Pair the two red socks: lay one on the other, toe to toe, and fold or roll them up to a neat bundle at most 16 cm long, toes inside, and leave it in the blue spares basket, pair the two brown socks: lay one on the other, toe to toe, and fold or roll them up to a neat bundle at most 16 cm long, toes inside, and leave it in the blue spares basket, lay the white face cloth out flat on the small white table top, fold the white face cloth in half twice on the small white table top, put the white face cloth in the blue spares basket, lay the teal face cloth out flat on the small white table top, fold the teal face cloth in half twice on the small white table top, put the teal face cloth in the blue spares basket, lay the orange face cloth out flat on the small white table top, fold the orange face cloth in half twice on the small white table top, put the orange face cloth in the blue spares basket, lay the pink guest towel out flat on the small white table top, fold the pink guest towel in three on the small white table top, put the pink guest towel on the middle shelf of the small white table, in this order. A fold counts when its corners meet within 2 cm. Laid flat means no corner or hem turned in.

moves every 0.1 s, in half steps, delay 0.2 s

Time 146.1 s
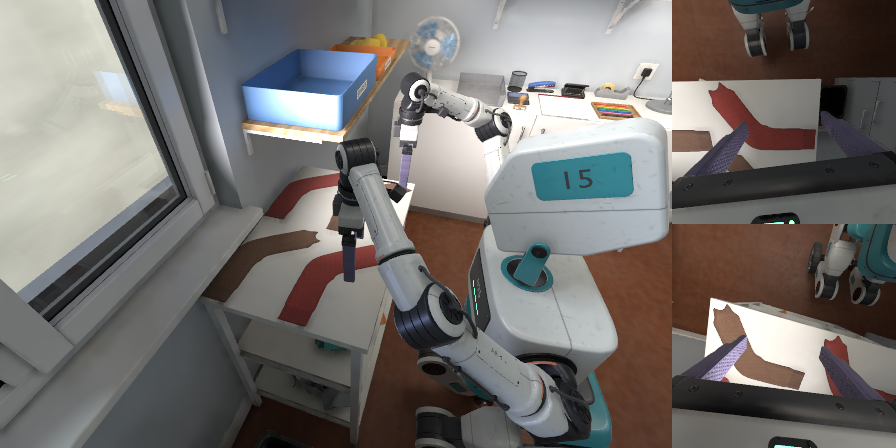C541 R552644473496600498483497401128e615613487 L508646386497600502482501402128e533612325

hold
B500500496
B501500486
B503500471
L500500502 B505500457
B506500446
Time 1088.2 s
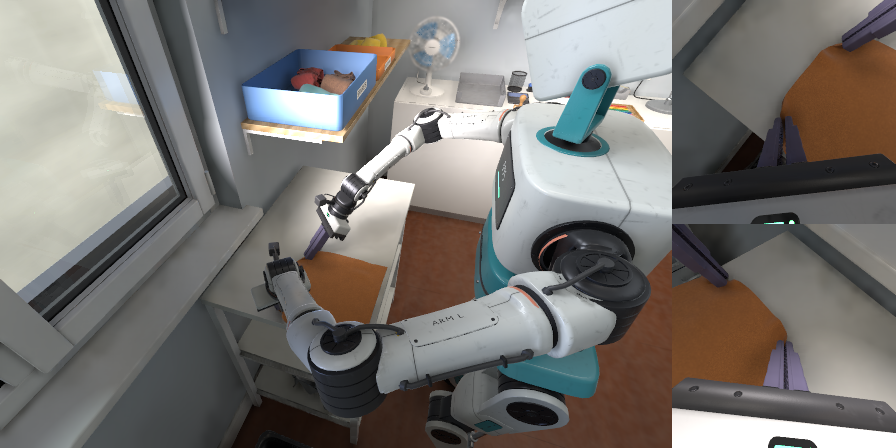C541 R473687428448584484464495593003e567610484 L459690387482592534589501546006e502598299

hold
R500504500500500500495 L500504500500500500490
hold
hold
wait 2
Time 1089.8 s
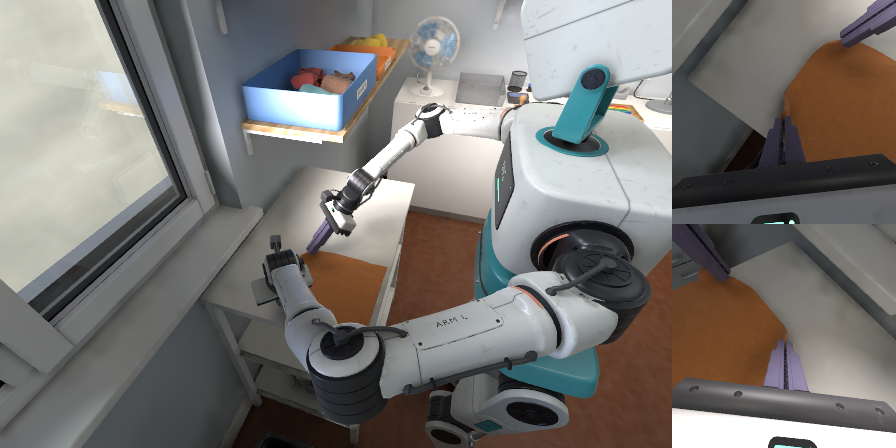C541 R476679428445582488460487591002e569607487 L461683385484593533591501542005e502595297

R515482494508496505500 L518478498500508498500
R508492497504498502500 L512490501
R502498500 L504498500500502500500
hold
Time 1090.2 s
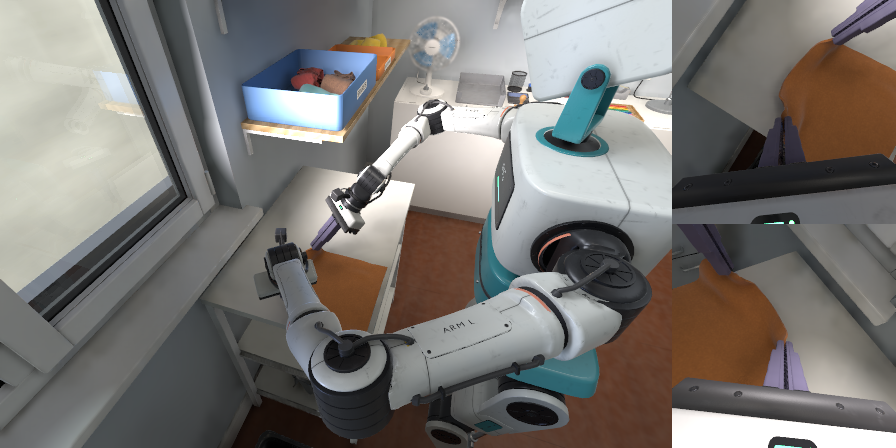C541 R480674426441580492458478588002e570605488 L466677384486593535594501535005e503592292

hold
R510490497506494501500 L507490495500506500500
R519480496514488501500 L513480491500512500500
R525476497520484502500e497472506 L521472490500518500500
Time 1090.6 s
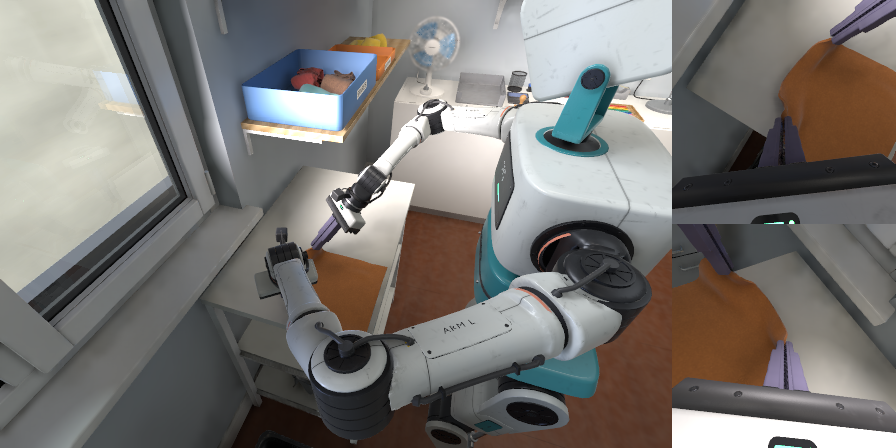C541 R480673426441580493457477587002e570605488 L466676384487593535594501534005e503592292

R529474495524480505500 L527472489498524500500
R531476493524478505500 L530474487498526498500
R531480493522476502500 L530480487498528498500
R529486491522476500500 L528486487498528500500
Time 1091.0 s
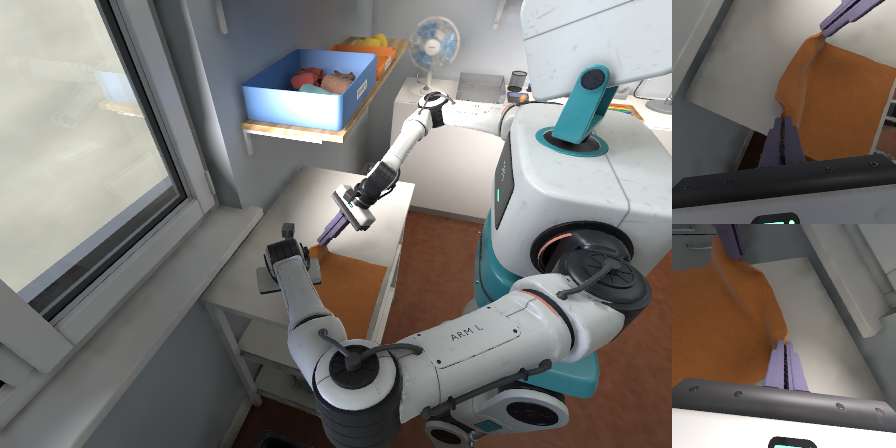C541 R486668424439579497447463576002e570600489 L471671381492593536598501520005e504590288

R527488491522474500500 L527488489498528500500
R527492493520474498500 L527490489496528500500
R527496493519474494500 L527494489496530500500
R527496493519474492500 L525496491496532500500
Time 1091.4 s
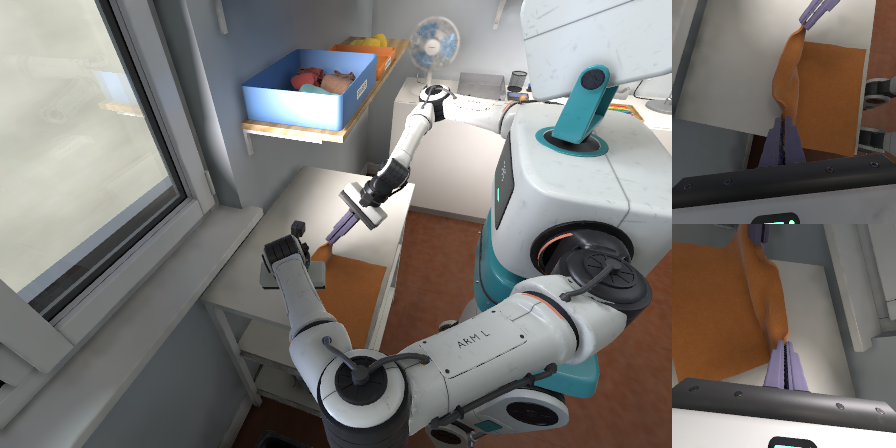C541 R493665422439579499435451558002e570596490 L477667378500594535600501499005e506589285

R527496491519476492500e489468493 L525498491496532500500e498494502
R529498489519476490500 L527498491496532500500e498492504
R529502491519474488500 L529498491496532500500
R527504493517474488500 L529500489494532501500
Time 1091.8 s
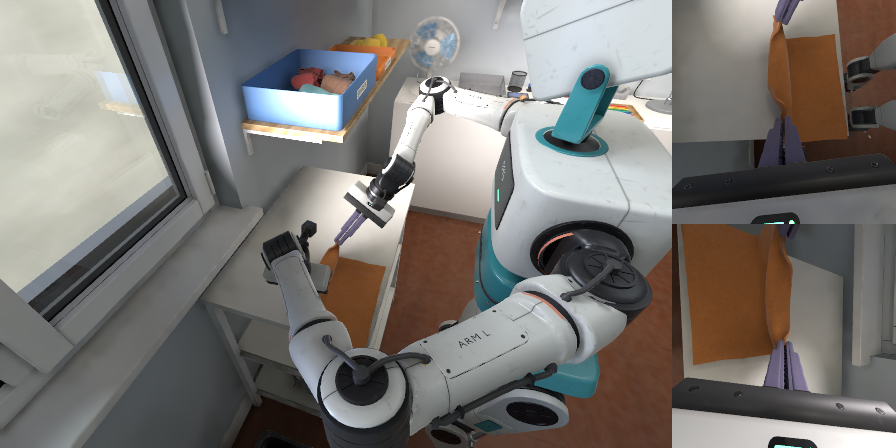C541 R499664420444583499423448537002e569590490 L483666376507595532597501475005e506588285

R529504495515474490500 L528502487494532501500
R530508497515474490500 L526506487496530502500
R530512501515474488500 L525512489496530502500
R528516501514472485500 L527514489494530503500
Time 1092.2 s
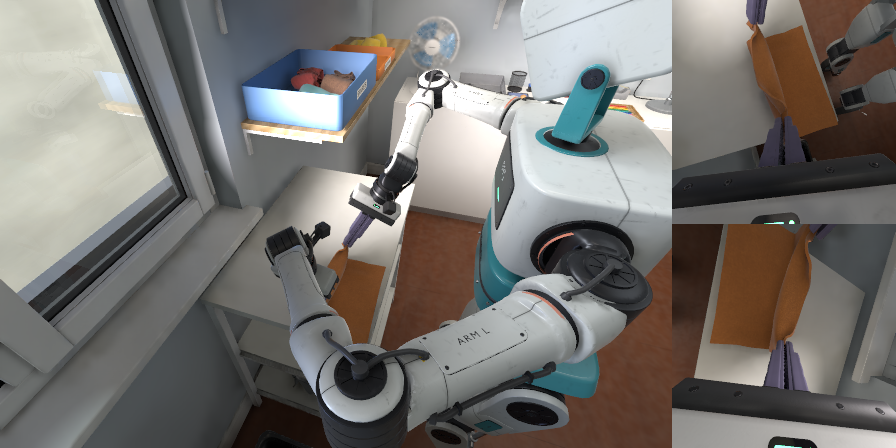C541 R506665418451587499413452514002e566585488 L489666373513596526588501453005e505587286

R526518501514472485500 L531516489493530505500
R528520499514474485500 L533518489493530505500
R532520497512474485500 L535522490493528505500
R533522495510474485500 L535524490493528505500
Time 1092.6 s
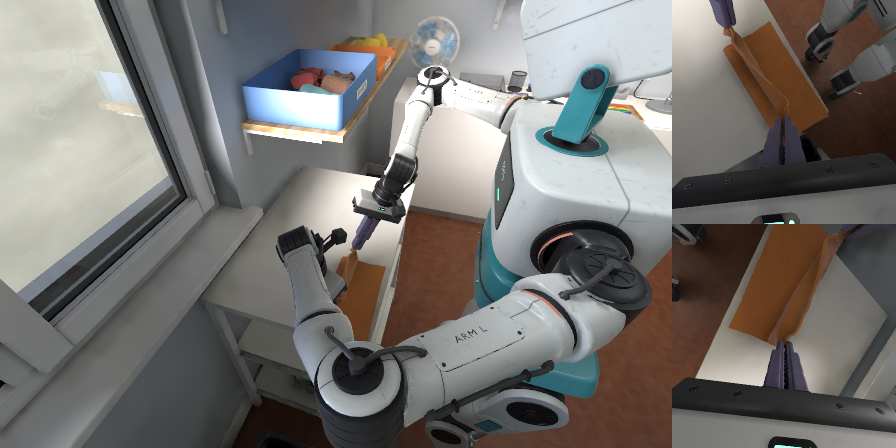C541 R512669418461592500408461490002e565582487 L496670370515597519575501434004e505588287

R531526493510474483500e484490484 L535526490493528507500
R531532489510474481500e476498475 L537534488493526507500
R534536487508476481500e478508478 L538538486493524509500
R529534489506482483500 L530534487495520510500
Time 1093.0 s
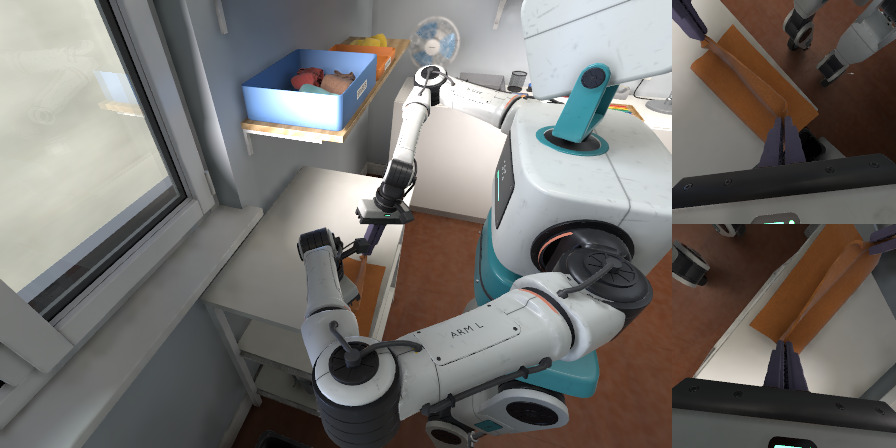C541 R519674417472596500409474469002e562581484 L503675367513599511560501420004e504589289

R519524490503488486500 L519524490497514506500
R511514493 L511514493498506502500
R504504498500498498500
hold
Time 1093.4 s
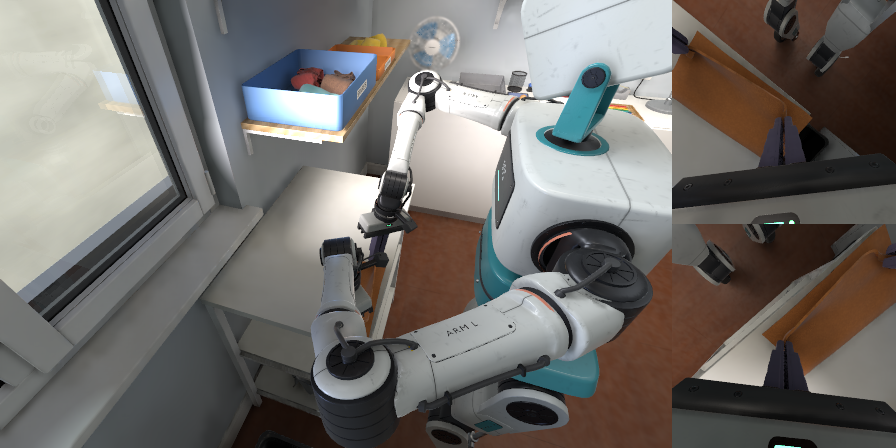C541 R524680414483599501411486457002e558583480 L509682365509599506549501413004e504591290

hold
hold
R504504498500498500500 L502504496500502502500
R510508497 L507508495500504502500
R515512494502496498500 L509512491500504502500
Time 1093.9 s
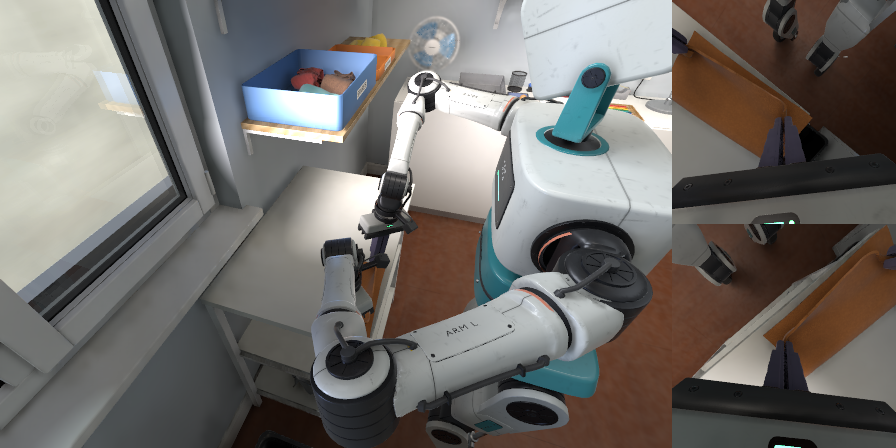C541 R525681414484599501411486457002e558583479 L509682365509599506549501413004e504591290

R517512492502496496500 L511514489498504502500
R515510494500496498500 L509514491
R512508497500496498500 L507510493
R506504499 L502504496500502500500
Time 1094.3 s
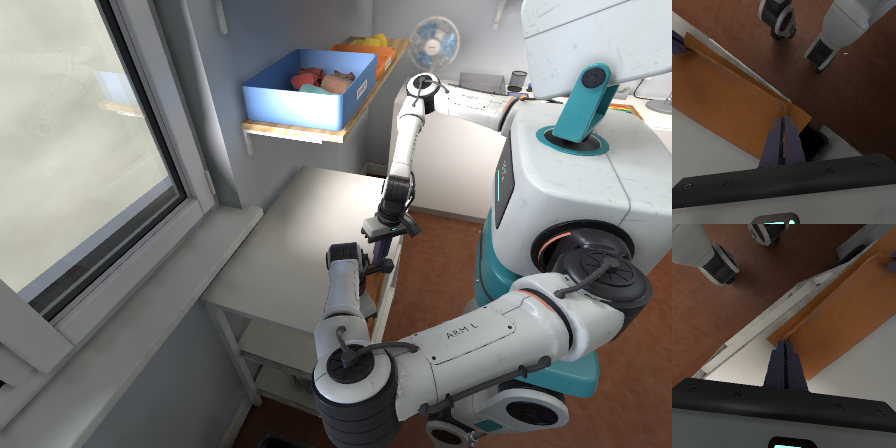C541 R527683413485599501412487455002e557585479 L511685363507600505547501412004e504592289

hold
R500500500
L500500500
R500500500500500500522 L500500500500500500520
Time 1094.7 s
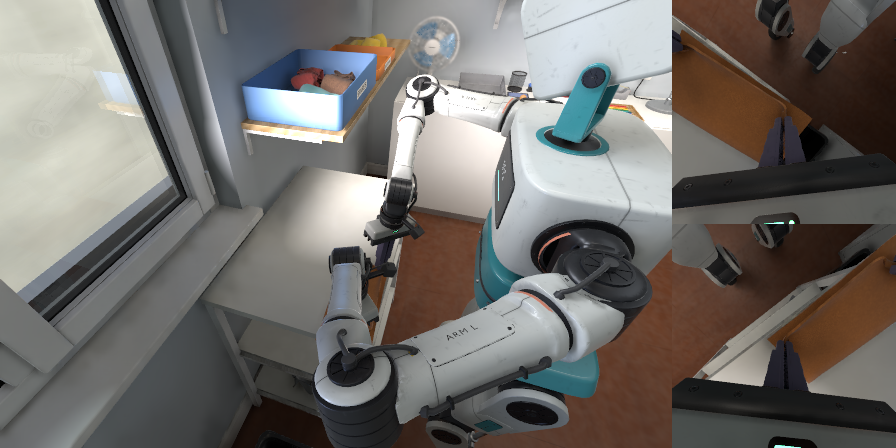C541 R529684412485599501412488453002e557585478 L512686362507600505546501411004e504592289

hold
hold
hold
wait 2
R500500500
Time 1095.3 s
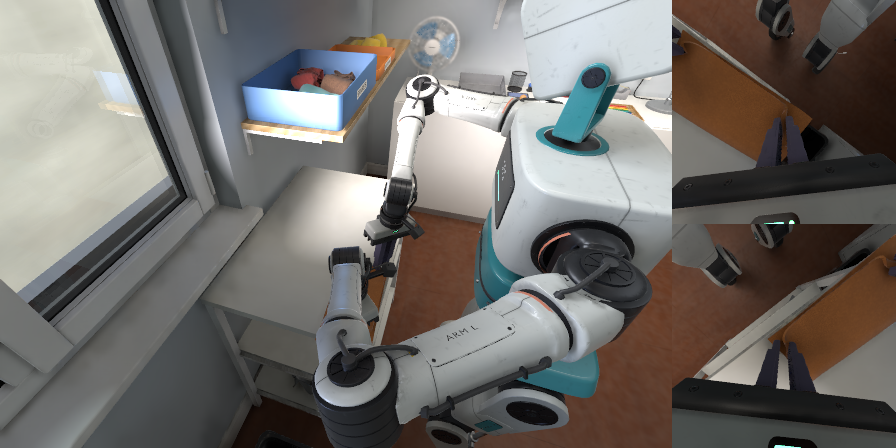C541 R529684412485599501412488453024e557585478 L512686362507600505546501411019e504593288

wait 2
R504490502500500500506 L503490494500500500506
R510480505500502500510 L505478490500500500510
R509472507500504500500 L505468490500496500500e503476490
R507466507500506500500 L505464492500494500500e503474490
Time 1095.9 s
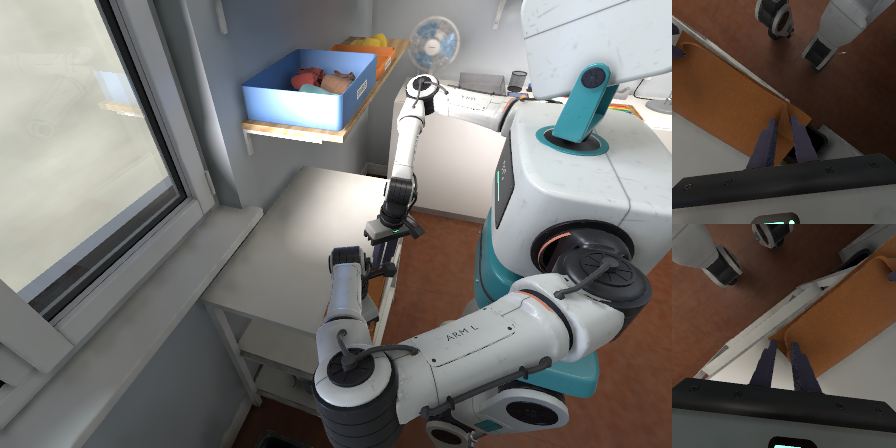C541 R529683413486599501412488453024e557585479 L512685361507600505546501411024e505592288

R505462509500510502500 L501460494500490500500e506482485
R506464505498512504500 L500460496500488498500e507482487
R504470502498512504500 L500468498500488498500e505486490
R502480502498510504500 L502480500500490498500
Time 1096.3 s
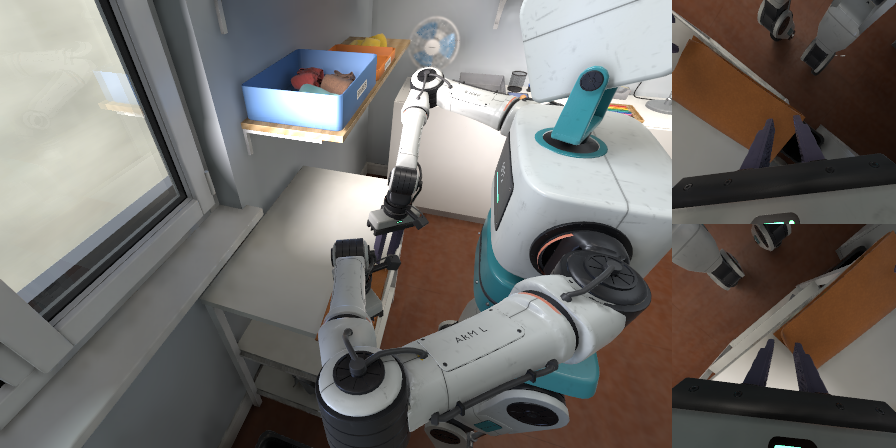C541 R531676414485599502410487458034e560581481 L513677360507600506550502413034e506587285

R502490500 L500490500500494498500
R500496500500502500500
hold
hold
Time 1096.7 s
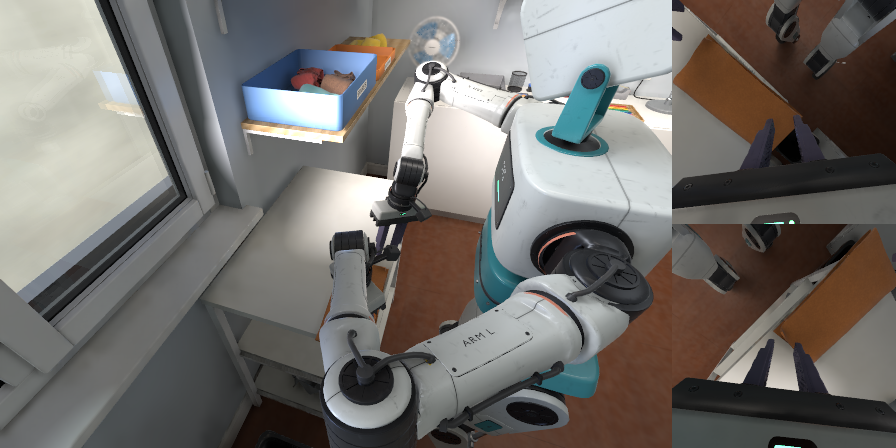C541 R532671414482598501408484465034e562578483 L513672360507600506556501417034e506585283

R492506497500498498490 L495502506500492500492
R485514494502496498477 L491506513500484500481
R479522492502494496500 L486510517500476500500
R477526488501492494473 L484512518500470500475
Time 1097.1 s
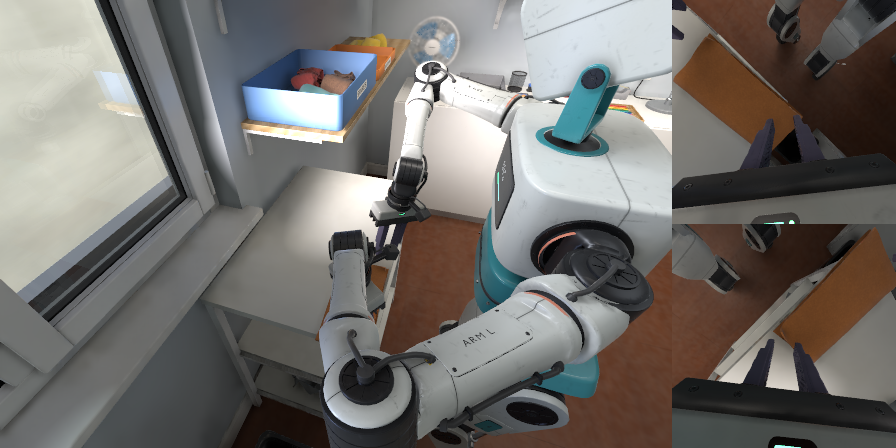C541 R531671414483599501408484464034e562579483 L512672360507600507558501419034e506585283

R479528488501492494500 L482516520500468500500
R483526490501492494495 L482518520500468500491
R485526490501492492500 L480522518502468500500
R487526493501492494500 L482526516502468500500
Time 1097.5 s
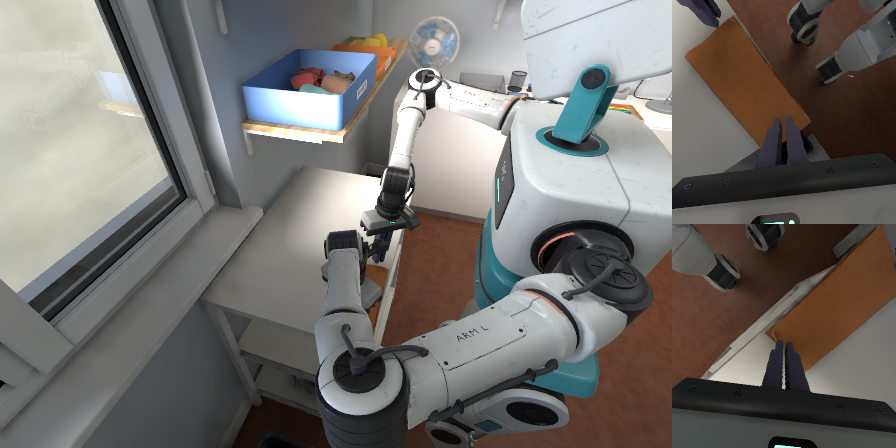C541 R526677412487599502409489459005e557582478 L509675364506600508574501433009e505587286

R492528497500494496500 L484528514500468502500
R498528502500496496500 L487528513500468502500
R504522502 L493526509500474500500
R508516503 L496520504500482500500
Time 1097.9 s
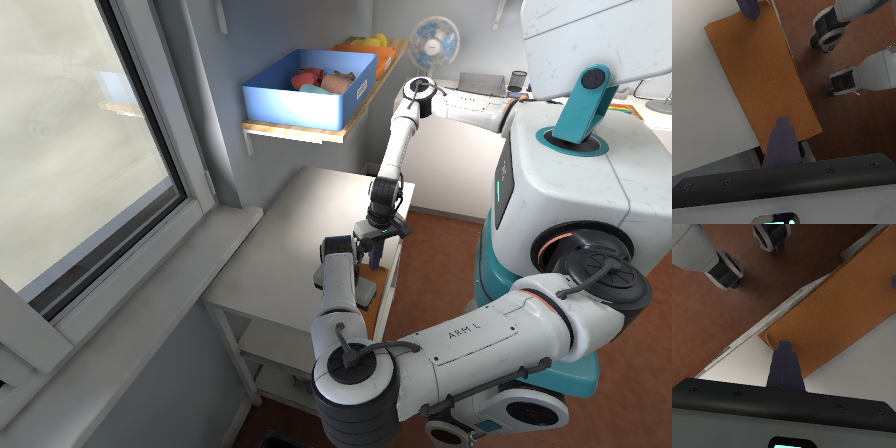C541 R524683411492600502411494454000e554587474 L505681369503600509590501456000e504591290

R506510503 L498512500
hold
R500500500
hold
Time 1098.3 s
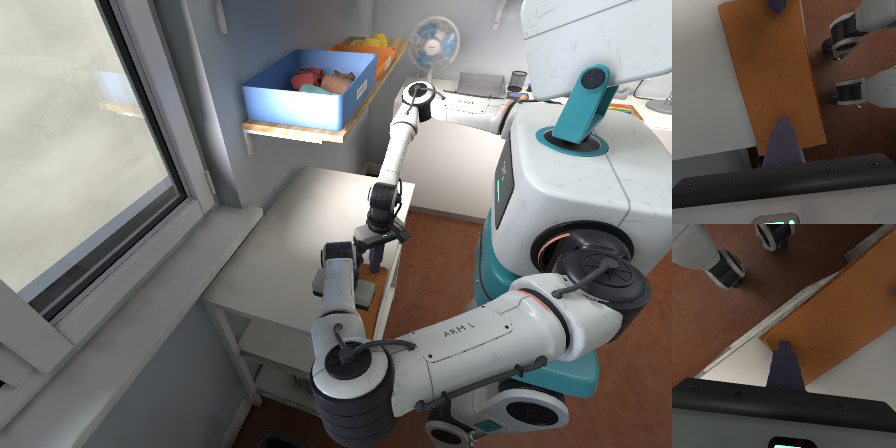C541 R525687411493600502412494453000e554588475 L504685370503600509594501466000e504593291

hold
R506500503e500494500
R513502507e502492502
R517502508e505494509
R521500508e509498511
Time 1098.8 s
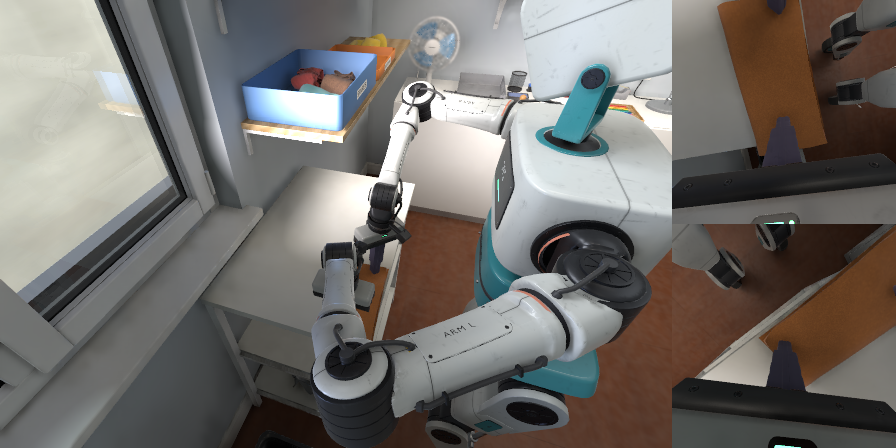C541 R525687411493600502412494453000e554588475 L504685370502600510594501466000e504593290

R521500510
R519502512
R517502512
R515500510
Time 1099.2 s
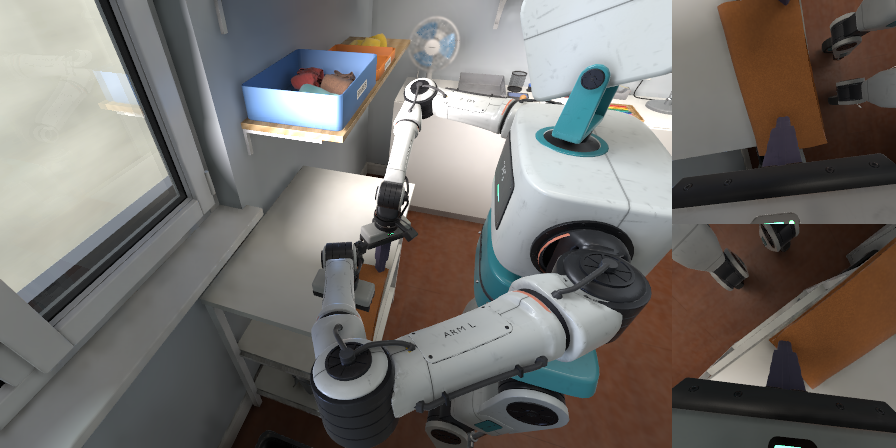C541 R529687413492600502412494454000e556587477 L504685370502600510594501466000e504593290

R508500505
hold
hold
hold
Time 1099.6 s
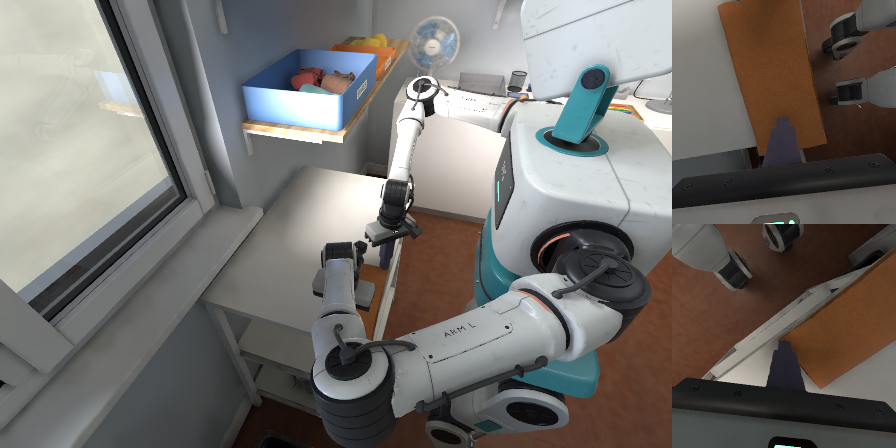C541 R532687415492600502412494453000e558587479 L504685370502600510594501466000e504593290

hold
R502502500
R502504500
R500504500
R498504500
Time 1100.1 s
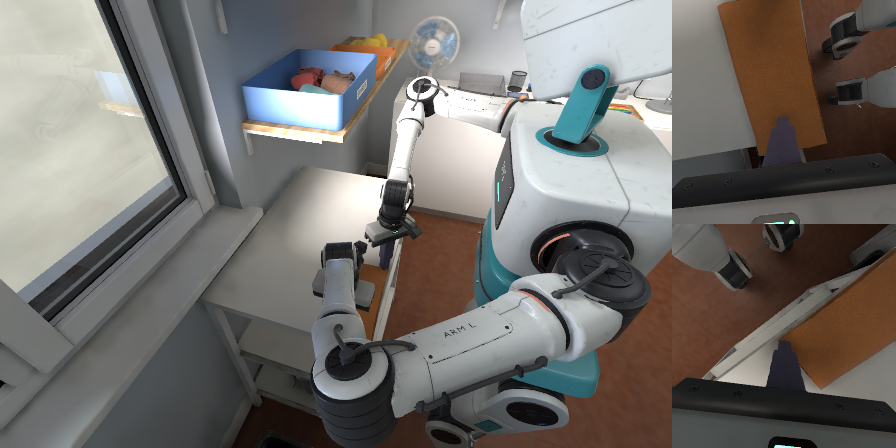C541 R533687415493600502412494453000e558587479 L504685370502600510594501466000e504593290

R500504500
hold
R500502500
R500504500
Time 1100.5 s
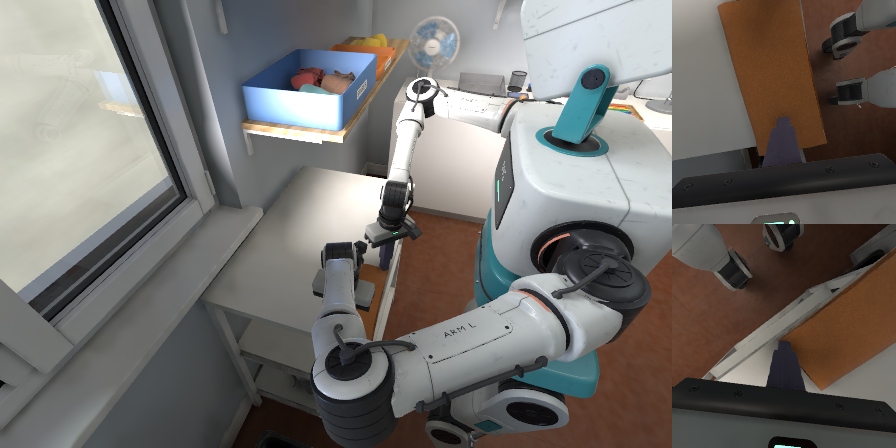C541 R532688415493600502412494453000e558587479 L504685370502600510594501466000e504593290

hold
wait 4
R500494500
R500484500
R500474504
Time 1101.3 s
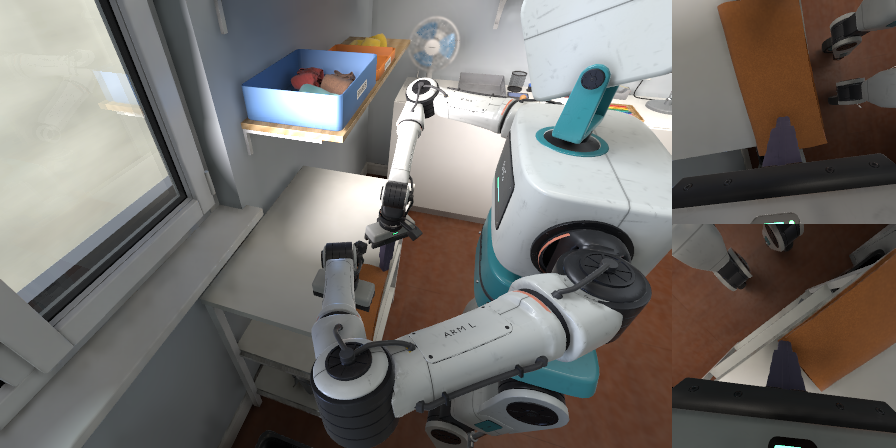C541 R532688415493600502412494453000e558588479 L504685370502600510594501466000e504593290

R497466510
R494458515
R496458518
R497474514
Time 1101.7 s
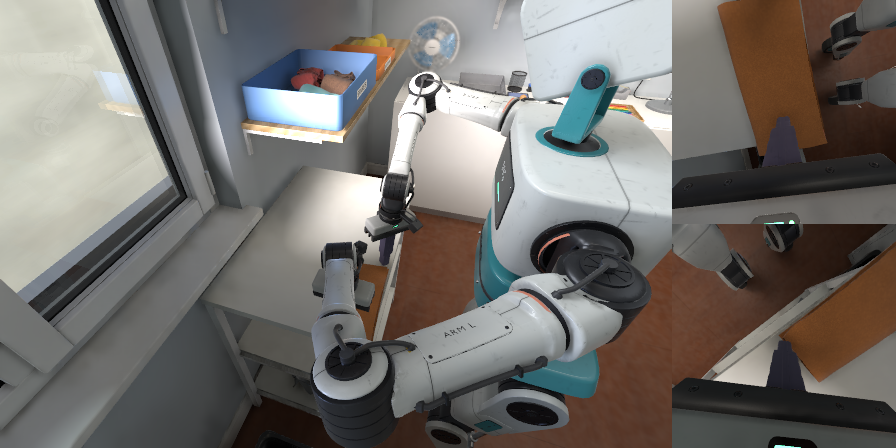C541 R532682417492600502412494453000e559584481 L504685370502600510594501466000e504593290

hold
hold
hold
R500498504500508504500 L500500502
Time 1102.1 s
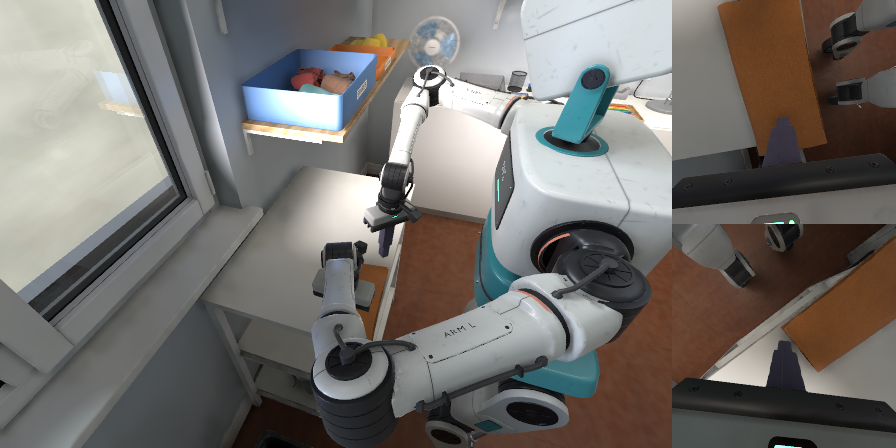C541 R531677419493600502412494453000e562581483 L504685370502600510594501466000e504593290

R501494510499516508514
R502490514497524510507 L500502500
R502488516495530510508
R502488516495532512500 L500502498
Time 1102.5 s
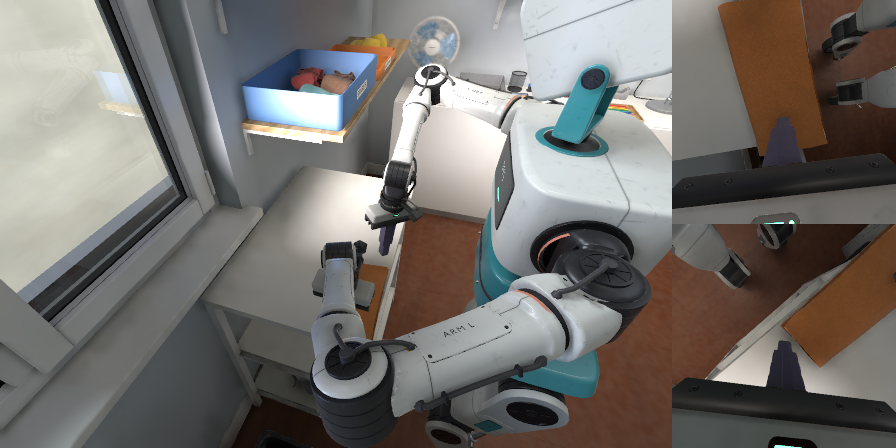C541 R532676420489599502408490461000e563581484 L504685370502600510594501466000e504593291

R502490516495530512495 L500502500e500496500
R500490516495530510500 L500502500e500496500
R498492516493530509503 L500504500e500498498
R499492514493530509500
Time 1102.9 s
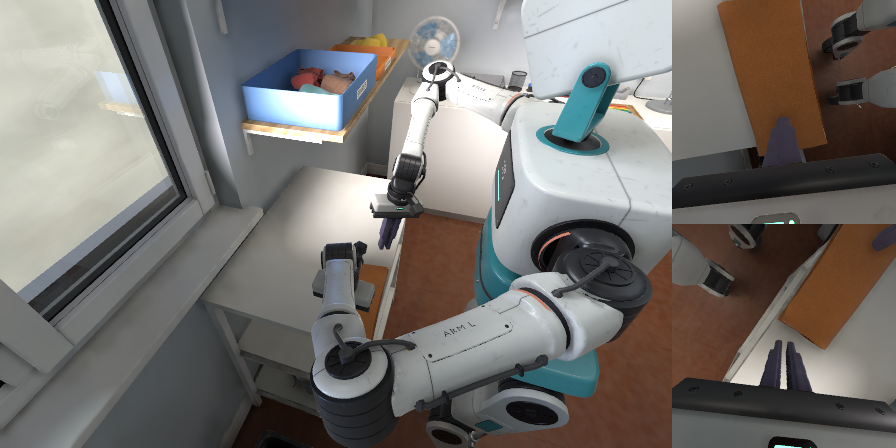C541 R532674424481598501403481484008e569580490 L504685370502599510594501466000e504593291

R497490514493532509503 L500502500
R497490514491532509500 L498502500
R495490512491530509500 L498504500
R495490512491530509500 L500504500
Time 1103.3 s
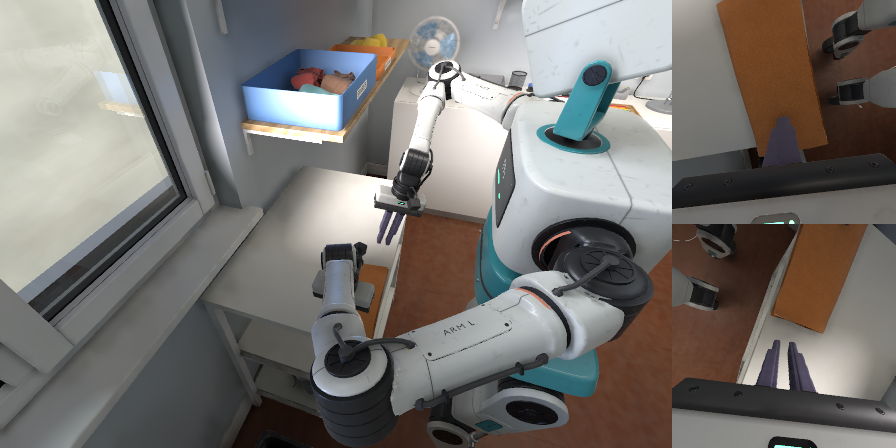C541 R531672427474597501404474509014e575581494 L504686370502600510594501466000e504593291

R495490513491530509505 L502502500
R496490516489530507500e529504515 L502502498
R496490518487530507503e531504515 Le498496498
R496490520487530507500e536506518 L500502500
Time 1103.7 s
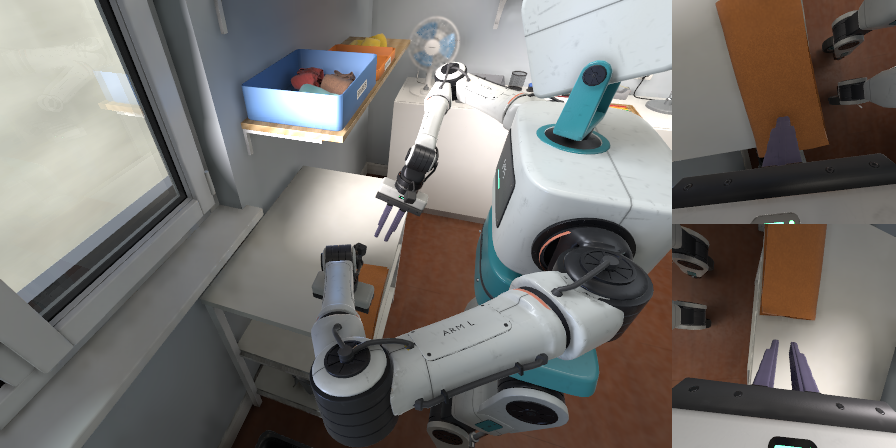C541 R530669430468595501411469532019e580583498 L504687370502600510594501466000e504593291

R495490524487530507500e535506514
R495492524487530505500e533504514 L500504500
R494492521487530505505
R494494521487530505500
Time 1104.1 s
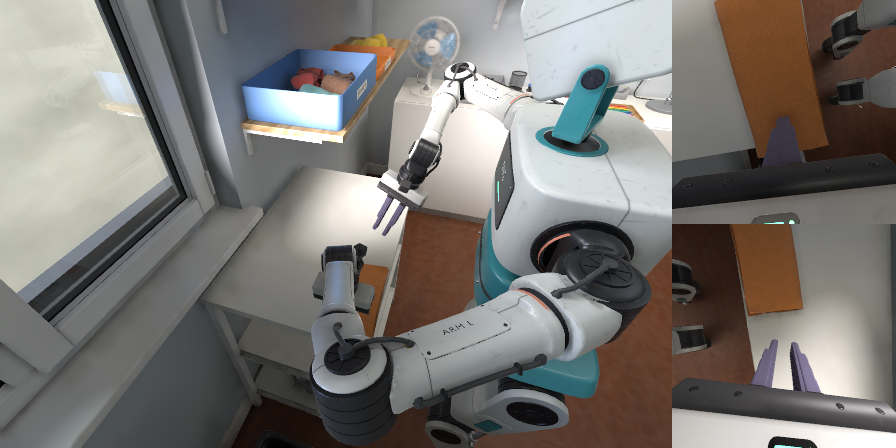C541 R528667435463593500422469555022e588584501 L504687370502600510594501466000e503593291

R493494523485530506503 L500504502
R493492525485530506500
R491492525485528504503 L500502500
R491494527486528502500
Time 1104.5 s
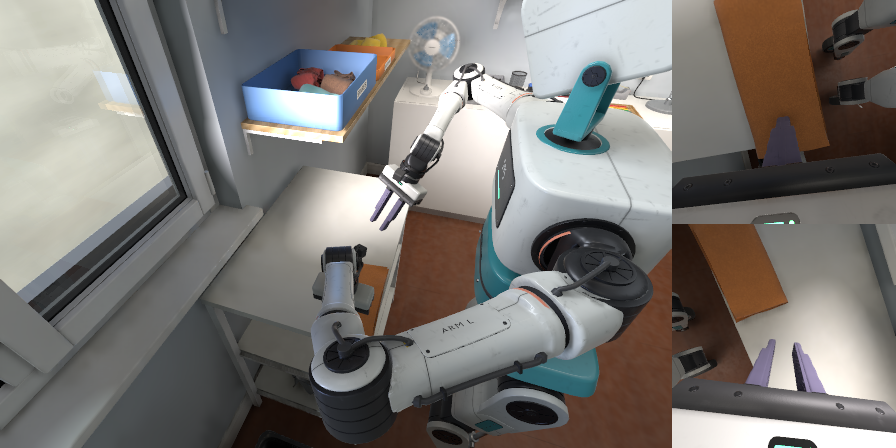C541 R527665440459591499439474575030e596586504 L504688370502600510594501466000e503593292

R493494529483530504500 L500502498
R495492528483530504500 L500502500
R493492527484528502505 L500504502
R491494529484528502500
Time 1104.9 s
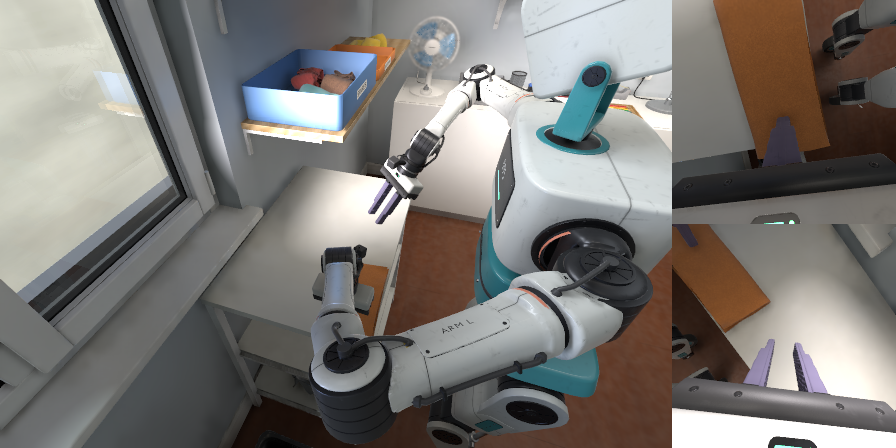C541 R525664447456590498458482589033e604587506 L504688370502600510594501466000e503593292

R491496529484528502500 L500504502
R492496521488522503500
R494496515492514501500
R497498508494508499500
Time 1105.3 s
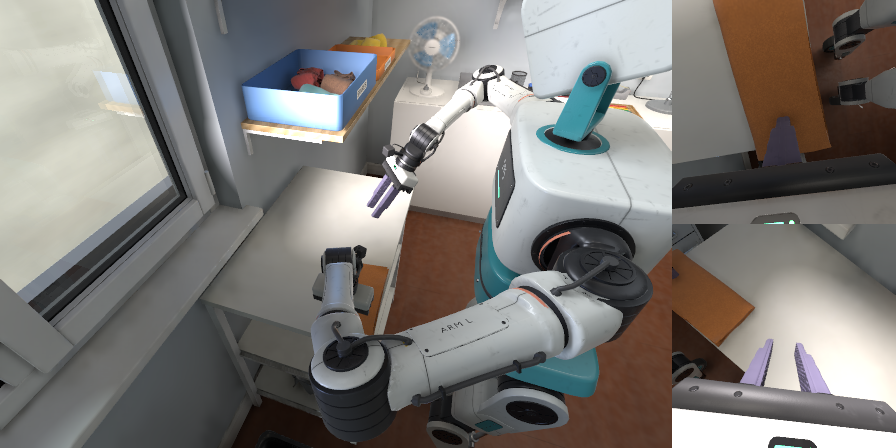C541 R524662453454589496478493597038e611588507 L504689370502600510594501466000e503593292

R500500502498504500505
hold
hold
hold
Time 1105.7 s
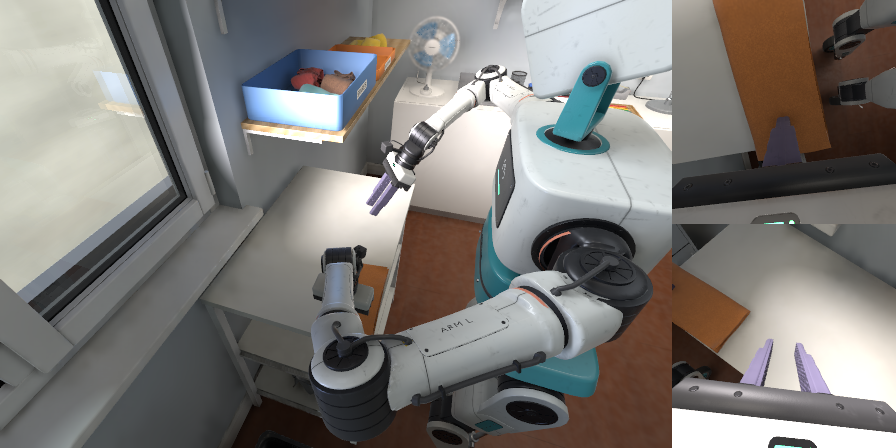C541 R523662455454588496484496599038e613588507 L504689370502600510594501466000e503593292

hold
R500500500500498500497
hold
R500500502
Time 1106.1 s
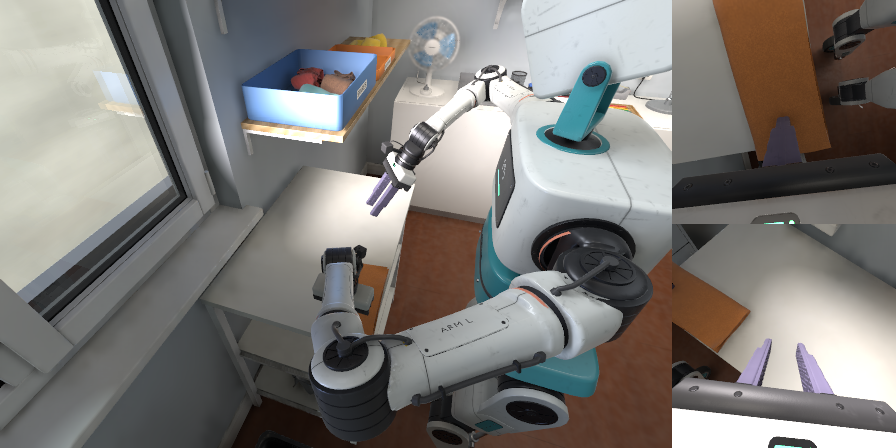C541 R523662455454588495483496598043e613588507 L504689370502600510594501466000e503593292

hold
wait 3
L500502498
hold
L502504500
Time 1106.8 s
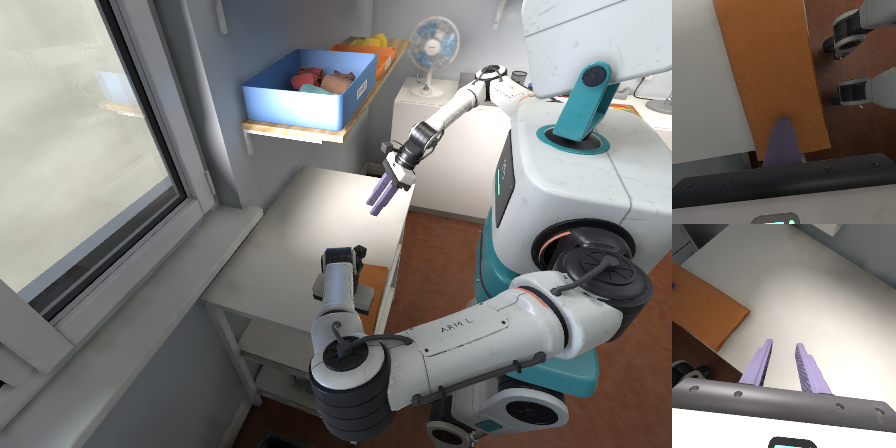C541 R523662455454588495483496598040e613588507 L504689370502600510594501466000e503593292

hold
L498502498
L492502495
L491502493
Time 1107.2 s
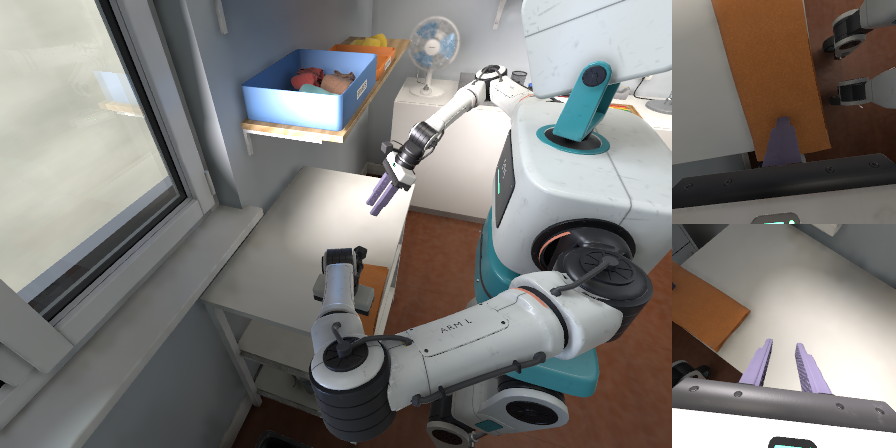C541 R523662455454588495483496598040e613588507 L504690370502600510594501466000e503594292

L491502493
L489502493
L489502493
L493502493
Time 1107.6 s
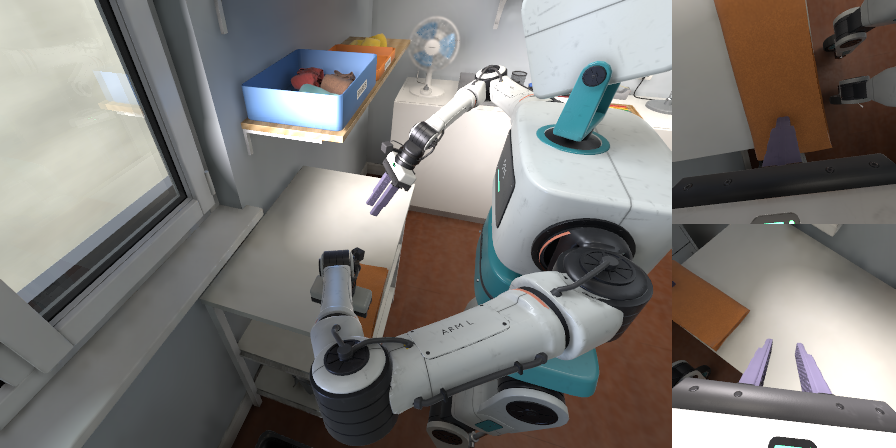C541 R523662455454588495483496598040e613588507 L502690369502600510594501466000e504594291

hold
hold
hold
L500490496500490500514
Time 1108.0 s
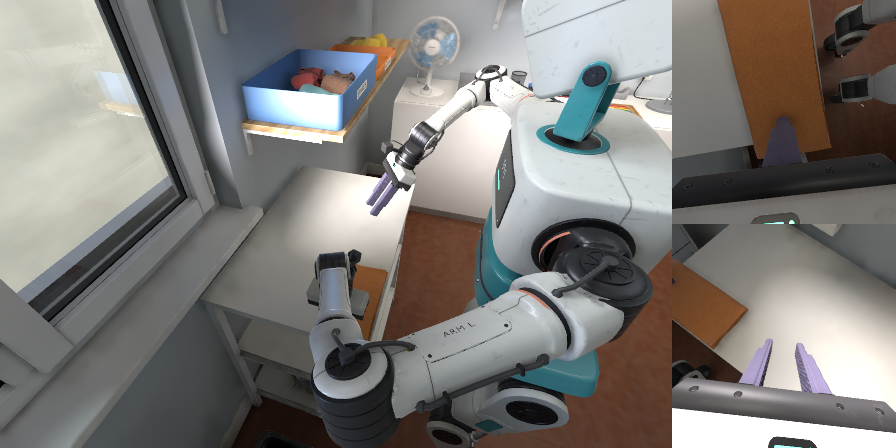C541 R523662455454588495483496598040e613588507 L501690368502599510594501466000e504594290

L501480494502480498512
L497472490502474496500
L496470485502470496517
L494474481505468494500
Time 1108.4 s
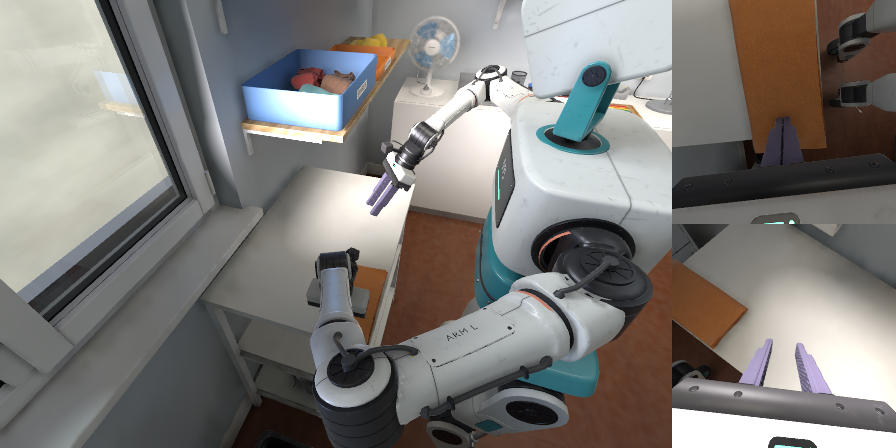C541 R523662455454588495483496598040e613588507 L501687367502599511597500475012e504593288

L496482481507468493510
L496486483509468493500
L496488483511470491505
L496490481513472489500
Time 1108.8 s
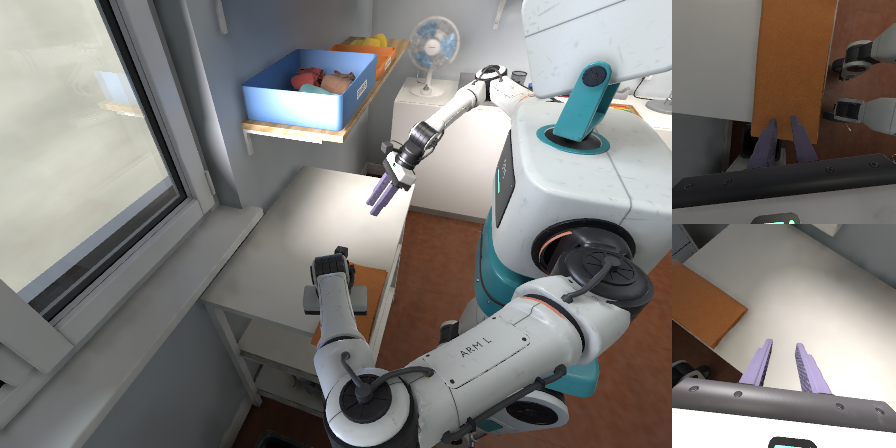C541 R523662455454588495483496598040e613588507 L500682363503599515600497499024e508591281

L494490481515472490505
L492488481515474490500
L492488481515474488504
L492490481517476488500
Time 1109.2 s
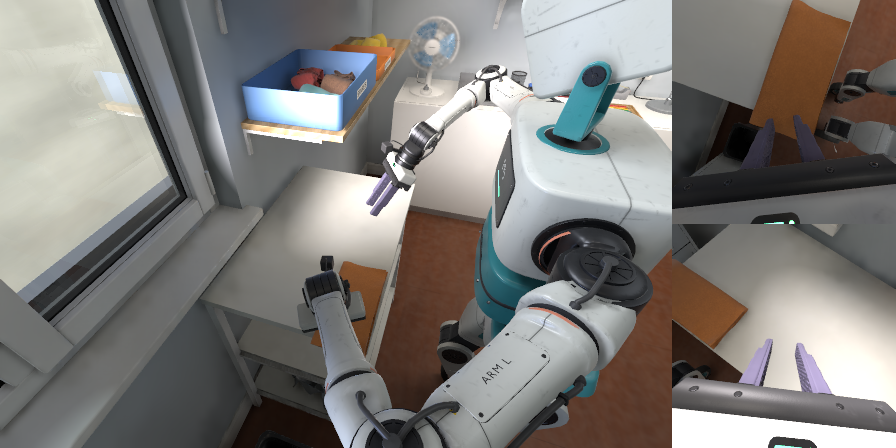C541 R523662455454588495483496598040e613588507 L498679359506596527597488520034e513591271

L494492481520476486504
L496496479520476484500
L494496479518478486504
L494498481518478484500
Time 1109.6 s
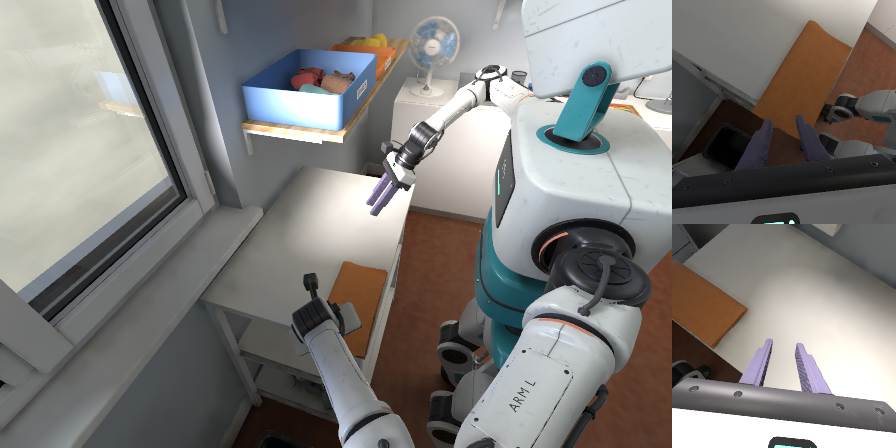C541 R523662455454588495483496598040e613588507 L496677355510591541590474536042e521592262

L496500483518478482504
L498502484518480482500
L498502484518480482504
L500506484518480480500
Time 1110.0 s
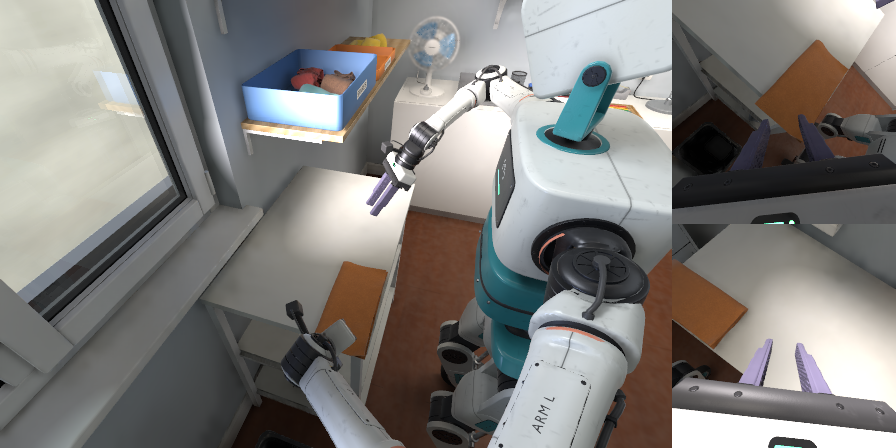C541 R523662455454588495483496598040e613588507 L495676351514581556577455546050e529594255

L502510484518482478504
L502512484518484478500
L502514484518484478500
L501516486518486478500
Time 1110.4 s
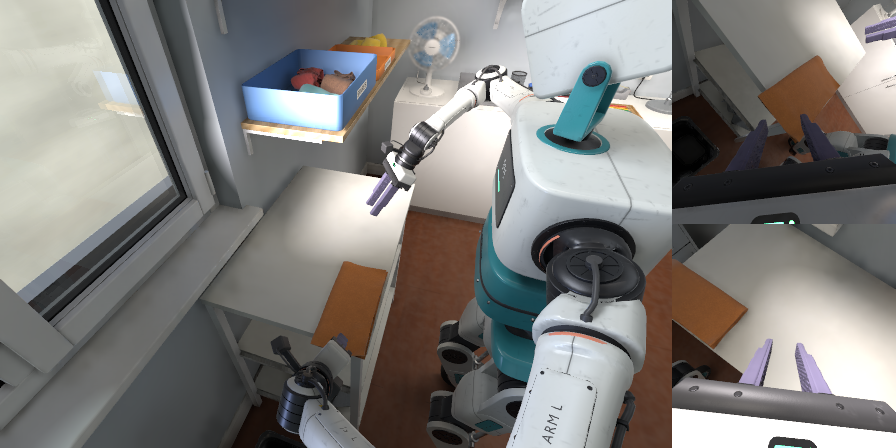C541 R523662455454588495483496598040e613588507 L495678347518570569561437548058e532596253

L501518490519486476504
L499520492517486476500
L499522494517488476500
L498520498517488474500
